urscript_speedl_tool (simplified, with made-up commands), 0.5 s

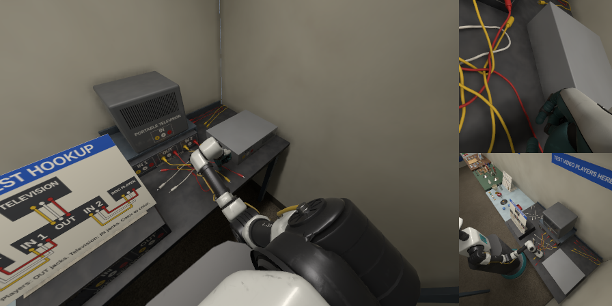R -26 625 493, 21 96 -17, 11 15 98, 11, tips 18 28 107, 17 65 108, 7 43 74, -9 40 66, -22 39 60. Base. Head -38 45. Camera 670, 1 73 69, 100 -1 0

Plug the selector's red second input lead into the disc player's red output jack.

speedl(in_tool([-0.100, -0.010, 0.042, -0.06, -0.40, 0.46]), a=5)
rq_move(225)
set_thumb([0.000, 0.000, 0.000])
set_index([0.000, 0.000, 0.000])
set_middle([0.000, 0.000, 0.000])
set_ring([0.000, 0.000, 0.000])
set_little([0.000, 0.000, 0.000])
set_base([0.000, 0.000, 0.000])
set_head([0.00, 0.00])
